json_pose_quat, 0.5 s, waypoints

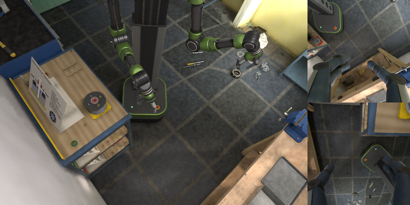R 495 -10 1038, -3 -4 -100, -70 -72 5, 117, tips 0 -68 145, 12 67 147, -12 66 147. L 306 587 1198, 0 -1 -100, 4 100 0, 40, tips 0 29 145, 12 -28 147, -12 -28 146. Base. Camera 1049 -60 2176, -44 7 -89, 2 100 7
{"right": {"position": [0.495, -0.010, 1.038], "rotation": [0.022, 0.927, -0.376, -0.005], "gripper": 0.117, "thumb": [0.000, -0.068, 0.145], "index": [0.012, 0.067, 0.147], "middle": [-0.012, 0.066, 0.147]}, "left": {"position": [0.306, 0.587, 1.198], "rotation": [0.002, 0.020, 1.000, -0.002], "gripper": 0.040, "thumb": [0.000, 0.029, 0.145], "index": [0.012, -0.028, 0.147], "middle": [-0.012, -0.028, 0.146]}, "base": [0.000, 0.000, 0.000]}

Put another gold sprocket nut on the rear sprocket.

{"right": {"position": [0.496, -0.013, 1.037], "rotation": [0.020, 0.927, -0.375, -0.006], "thumb": [0.000, -0.067, 0.146]}, "left": {"position": [0.308, 0.584, 1.199], "rotation": [0.001, 0.020, 1.000, 0.000]}, "base": [0.000, -0.001, -0.002]}
